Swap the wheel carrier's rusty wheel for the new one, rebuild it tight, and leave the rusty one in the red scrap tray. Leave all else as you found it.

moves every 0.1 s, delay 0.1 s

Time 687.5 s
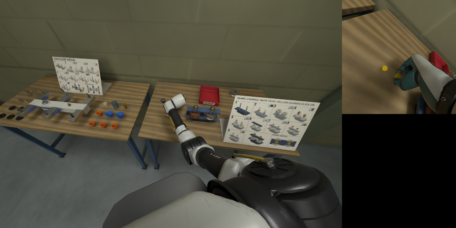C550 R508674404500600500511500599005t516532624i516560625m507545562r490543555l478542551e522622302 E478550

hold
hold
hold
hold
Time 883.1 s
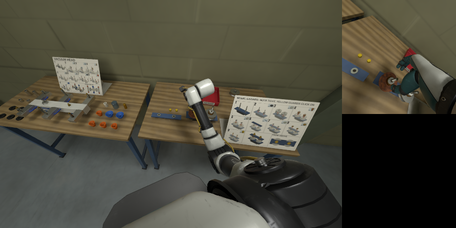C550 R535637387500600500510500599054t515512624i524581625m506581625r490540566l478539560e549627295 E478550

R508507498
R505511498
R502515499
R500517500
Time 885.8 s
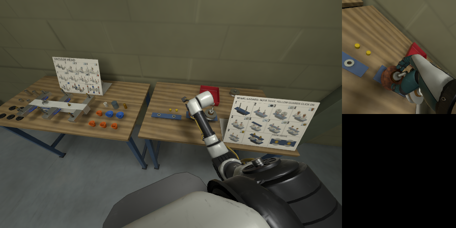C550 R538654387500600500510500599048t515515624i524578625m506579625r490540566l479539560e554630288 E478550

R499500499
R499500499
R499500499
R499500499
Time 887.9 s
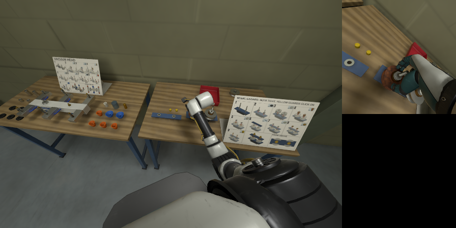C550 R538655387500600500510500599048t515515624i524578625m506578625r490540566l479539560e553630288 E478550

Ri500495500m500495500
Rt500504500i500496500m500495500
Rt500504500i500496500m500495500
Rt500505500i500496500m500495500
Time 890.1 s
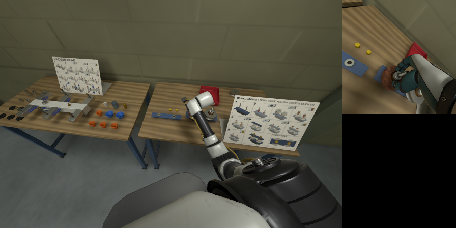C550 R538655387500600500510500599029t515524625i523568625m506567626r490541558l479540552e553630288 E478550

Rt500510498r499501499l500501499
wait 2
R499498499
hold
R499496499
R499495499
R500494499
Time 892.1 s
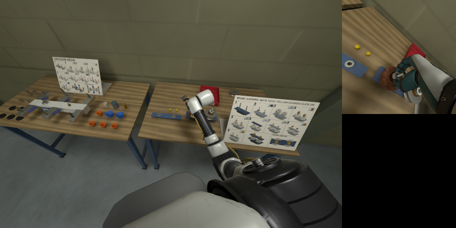C550 R538652387500600500510500599019t516529623i523564625m506562625r490543556l478542551e554630289 E478550

Ri500497499m500496499
Rt500509498i500496499m500495499
hold
R499497499
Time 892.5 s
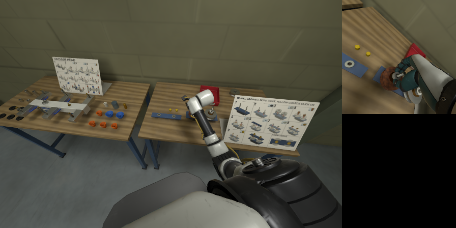C550 R538652387500600500510500599018t515529624i524563625m507562625r490543556l478542551e554630289 E478550

R499495499
R499492499
R499490499
R499490499
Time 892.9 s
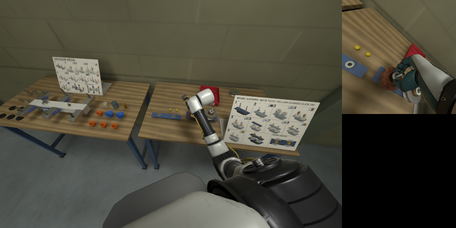C550 R538650387500600500510500599018t515529624i524563625m507562625r490543556l478542551e554630289 E478550

R500490499
R500490499
R500490499
R499491499
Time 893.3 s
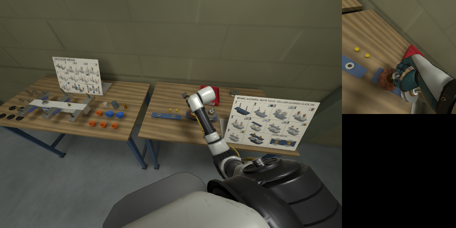C550 R538647387500600500510500599018t515529624i524563625m507562625r490543556l478542551e554629290 E478550

R499491499
R499490499
R499489499
R498489499
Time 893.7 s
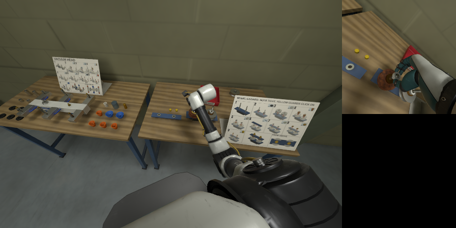C550 R538643387500600500510500599018t515529624i524563625m507562625r490543556l478542551e555628291 E478550

R499490499t502509498i499496499m499494498
R499490499
R500491499
R499493499
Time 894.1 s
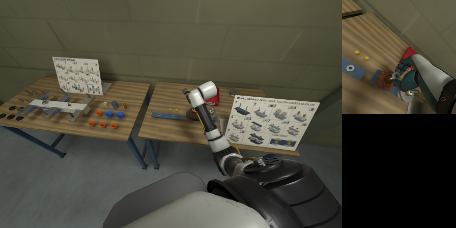C550 R538640387500600500510500599018t516529624i524564625m506561625r490543556l478542551e555627293 E478550

hold
hold
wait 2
R499494500t499509498m500496498
R499490499499501500500
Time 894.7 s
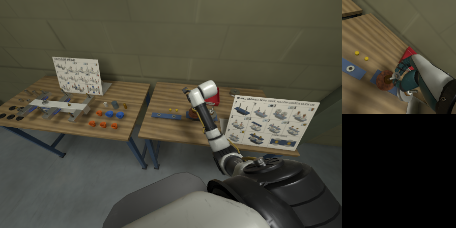C550 R538639387500600500510500599018t516529624i524564625m506561625r490543556l478542551e555627293 E478550

R494491493
R489495487
R486498483
R486499483
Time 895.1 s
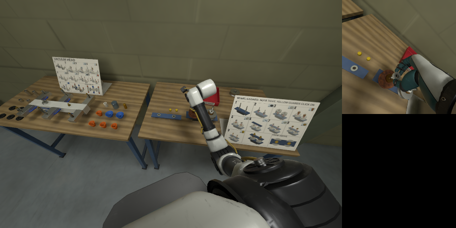C550 R535636383500600499511501599018t515529624i524563625m506561625r490543556l478542551e552628293 E478550

R484504483
R482510482
R481514481
R482514480
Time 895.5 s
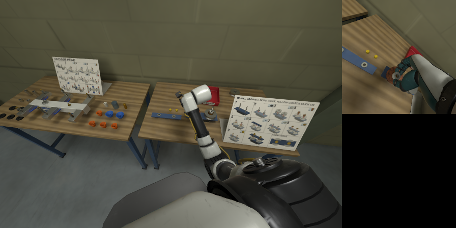C550 R529639377500600499511501599018t515529624i524563625m506561625r490543556l478542551e545632288 E478550

R482514480
R482514481
R483520483
R486527485
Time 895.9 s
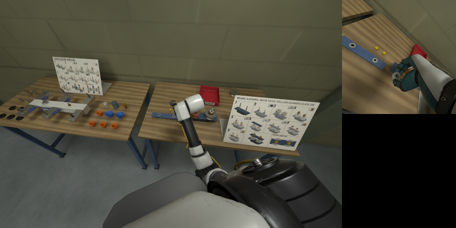C550 R522645370500600500511500599018t515529624i524563625m506561625r490543556l478542551e536636278 E478550

R487531487
R488530489
R492526492
R496522496
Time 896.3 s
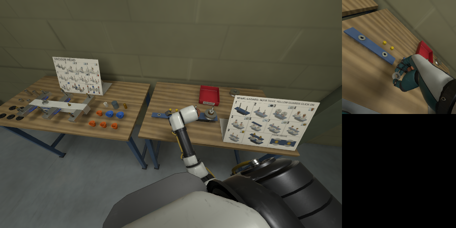C550 R517659364500600499511501599018t515529624i524563625m506561625r490543556l478542551e530638268 E478550

R498520498
R498518498
R499512499
R499505499
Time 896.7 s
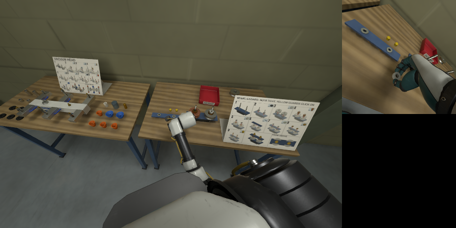C550 R516667363500600499511501599018t515529624i524563625m506561625r490543556l478542551e530638264 E478550

R499501499
hold
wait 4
R500499501
hold
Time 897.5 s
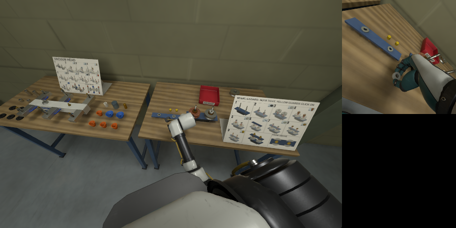C550 R516669363500600499511501599018t515529624i524563625m506561625r490543556l478542551e530638263 E478550

hold
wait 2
R499499499
R499500499
R499501499
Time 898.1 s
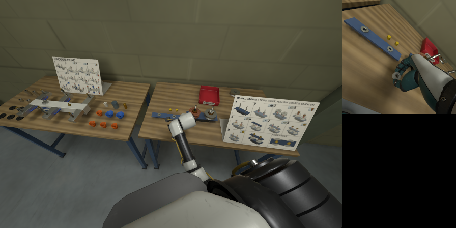C550 R516669364500600499511501599018t515529624i524563625m506561625r490543556l478542551e531638264 E478550

R499501500
R499501500
R499501500
R499501499
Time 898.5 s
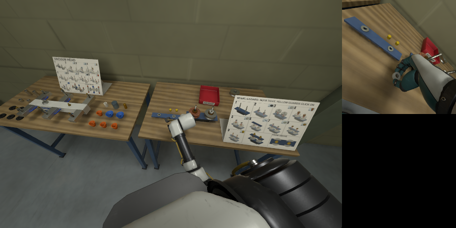C550 R516670364500600499511501599018t515529624i524563625m506561625r490543556l478542551e531638264 E478550

R499501499
R499501499
hold
R499501500
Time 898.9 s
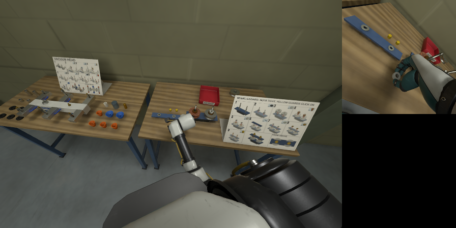C550 R516671364500600499511501599018t515529624i524563625m506561625r490543556l478542551e531638263 E478550

R499501500
R499501500
hold
R500500499
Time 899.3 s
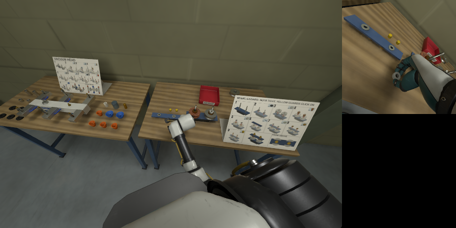C550 R516672364500600499511501599018t515529624i524563625m506561625r490543556l478542551e531638263 E478550

hold
hold
hold
R502500503
R506501506
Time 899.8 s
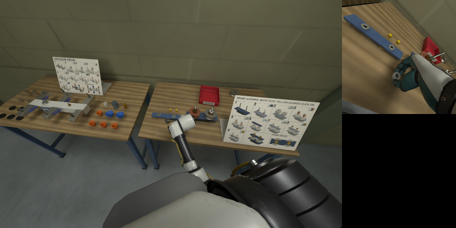C550 R516672364500600499511501599018t515529624i524563625m506561625r490543556l478542551e531638263 E478550

R508501507t499509498i499495499
R506500506
R503499503
hold
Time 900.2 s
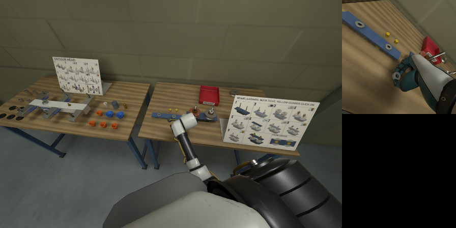C550 R519673367500600499511501599018t514529624i523563625m506561625r490543556l478542551e534638266 E478550

R499499499
hold
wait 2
R499500500
R499501500
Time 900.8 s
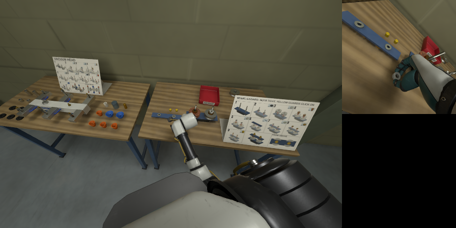C550 R519673367500600499511501599018t514529624i523563625m506561625r490543556l478542551e535638266 E478550

hold
R499500499
R499500499
R499501499
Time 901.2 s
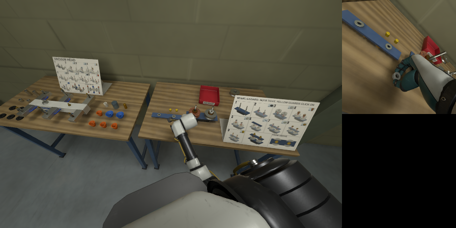C550 R519674367500600499511501599018t514529624i523563625m506561625r490543556l478542551e535638266 E478550

hold
R499501499
R499499500t501509498i499496499
hold
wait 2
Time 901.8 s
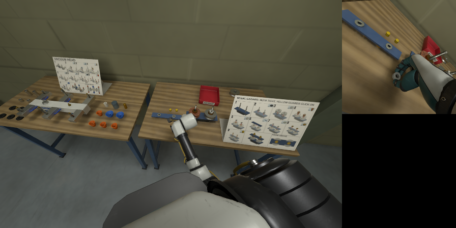C550 R519674367500600499511501599018t514529624i523563625m506561625r490543556l478542551e534638266 E478550

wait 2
Rt501505498i500498499m500498499
R499499499t500501500i500499500m500499500
Rt500498500i500502500m500502500
Rt500496500i500504500m500504500
Rt500491500i500510500m500511500r500499502l500499501
Rt500490500i500508500m500511500r500497503l500498504
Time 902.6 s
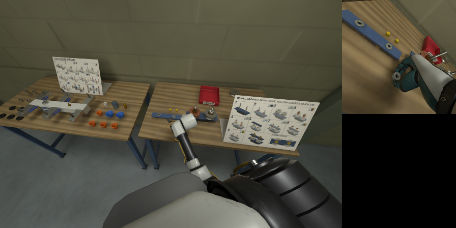C550 R519674367500600499511501599021t514527624i523564625m506562625r490543556l478542551e534638266 E478550

Rt500492500m500507500r500498506l501497504
Rt501495500r500499504l501499505
Rt501500500r500500503
Rt500502500r500500502l500500503
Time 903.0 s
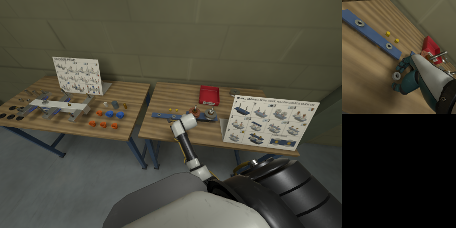C550 R519674367500600499511501599041t515517624i523573625m506573625r490540561l479539555e534638266 E478550

Rt500503500i501500500r500500504l500500503
Rt500505500i500499500m500498500r500500503
Rt501509499i500496500m500496499r500500499l500500499
Rt501510498i500495499m500496499r500500497l501500497
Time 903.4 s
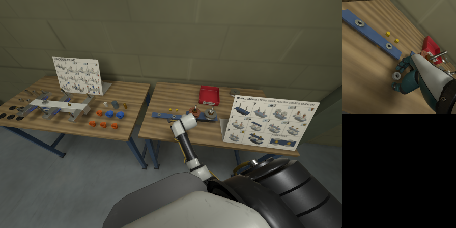C550 R519674367500600499511501599038t515520624i524573625m506573625r490540565l479539559e534638266 E478550

Rt500506499i500498500m500498500
R500498500t499494501i500504500m500504501r500500502l500500502
R500493499r500500502l500500502
R499487499501500500500r500500502
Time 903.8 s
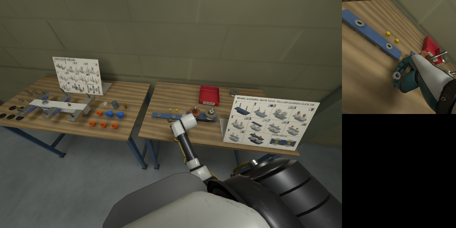C550 R519674367500600499511501599026t516528623i523569625m506569625r490540563l479539557e534638266 E478550

R499484500r500500502l500500501
R500482500
R501475500500499500500r500500501
R501466500
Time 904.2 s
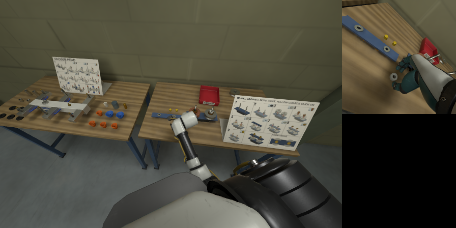C550 R519669367500600500511500599038t515520624i523574625m506574625r490540566l479539559e534638266 E478550

R501462501
R501462501
R503466504
R506470507
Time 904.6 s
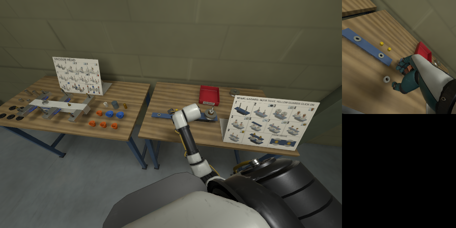C550 R520654367500600500510500599038t515520624i523574625m506574625r490540566l479539560e534637271 E478550

R508472509
R508473508
R505481505
hold
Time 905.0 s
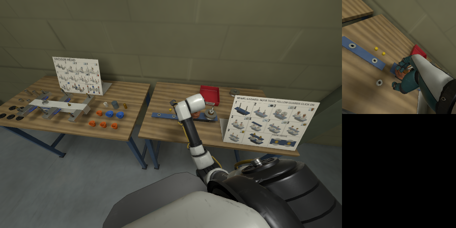C550 R523643371500600500510500599038t515520624i523574625m506574625r490540566l479539560e537635280 E478550

hold
hold
hold
R507496507t500495500i500505500m500505500
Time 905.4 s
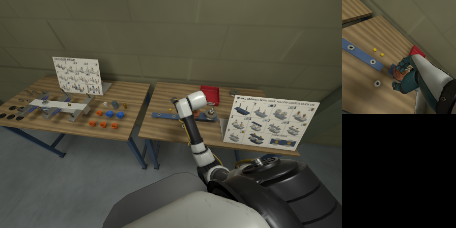C550 R524641371500600500510500599038t515520624i523574625m506574625r490540566l479539560e538635281 E478550

R514493514t500483500i500517500m500517500
R518491518t500473500i500527500m500528500
R517491518500501500500t500474498i500526499m500526500
R516490518
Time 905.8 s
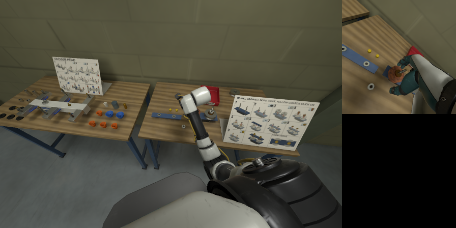C550 R530639377500600500510500599083t515498625i524596626m506596626r490540566l479539560e545632286 E478550

R516491517i500505499
R513496514
R510502511
R508505509501500500500
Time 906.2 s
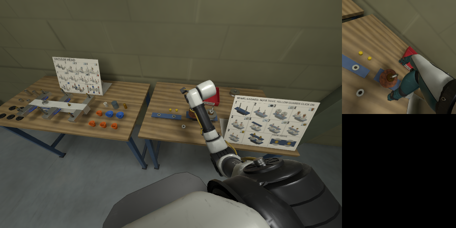C550 R536637384500600500511500599096t515488623i524606624m506606625r490540566l479539560e552628292 E478550

R508507507
R505511504
R502516501
R500518499
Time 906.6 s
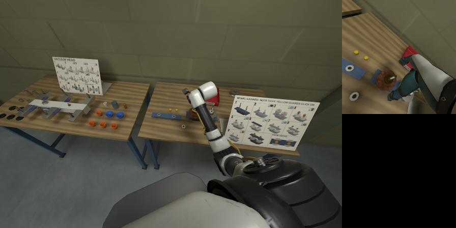C550 R538642387500600500511500599096t515488623i524606624m506606625r490540566l479539560e555627293 E478550

R499519499
R498518499
R498517499
R498510499
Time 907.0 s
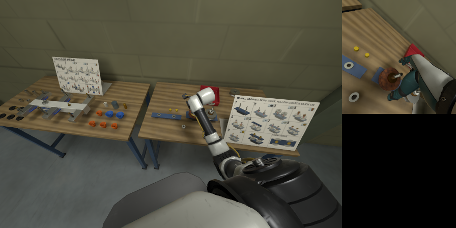C550 R538650387500600500511500599096t515488623i524606624m506606625r490540566l479539560e554629290 E478550

hold
hold
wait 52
R499503499
R499508498
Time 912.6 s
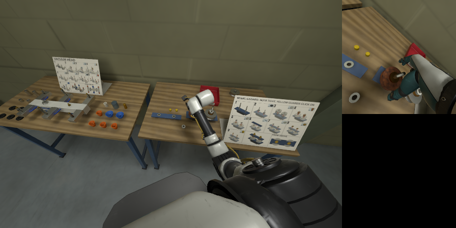C550 R538652387500600500511500599096t515488623i524606624m506606625r490540566l479539560e554630289 E478550

R499510498
R499509498
R499505498
hold
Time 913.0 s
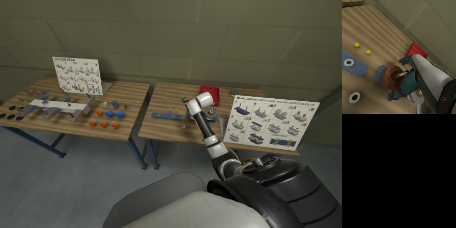C550 R538656387500600500511500599096t515488623i524606624m506606625r490540566l479539560e553630287 E478550

hold
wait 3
R500500500
R500501500
R500501499
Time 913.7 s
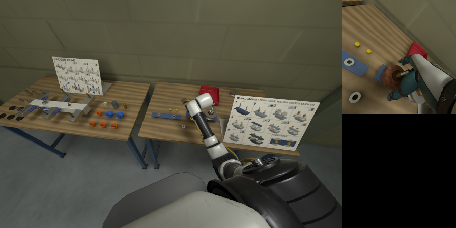C550 R538657387500600500511500599096t515488623i524606624m506606625r490540566l479539560e553631287 E478550

R499501499
R499501499
R499501500
R500502499
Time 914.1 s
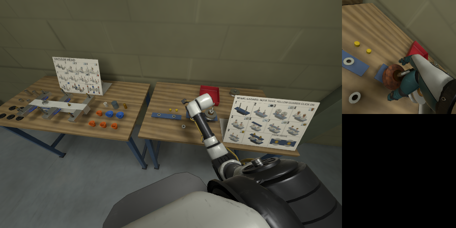C550 R538658387500600500511500599096t515488623i524606624m506606625r490540566l479539560e553631286 E478550

R500502499
hold
hold
hold
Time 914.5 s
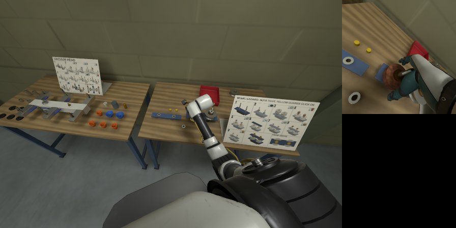C550 R538659387500600500511500599096t515488623i524606624m506606625r490540566l479539560e553631286 E478550

hold
Rt500501501i500499501m500499500
Rt500511502i500495501m500495500
Rt500510502i500493501
Ri500493501m500495500
Rt500503500i500495500m500495500
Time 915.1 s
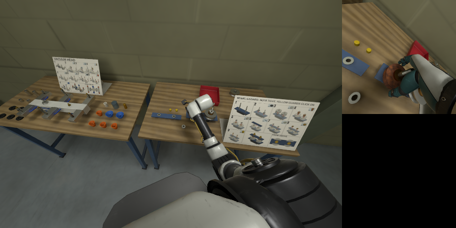C550 R538659387500600500511500599090t515497625i524601625m506602625r490540566l479539560e553631286 E478550

Rt500503500i500495500m500495500
Ri500496500m500495500
Rt500503500i500495500m500495500
Rt500503500i500496500m500495500
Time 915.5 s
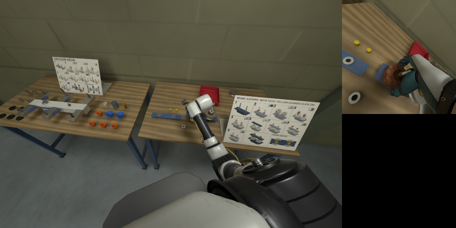C550 R538659387500600500511500599079t515500625i523593626m506595625r490540566l479539560e553631286 E478550

Rt500503500i500496500m500495500
Rt500498500i501500500m500495500
Ri500501500m500495500
Rm500495500
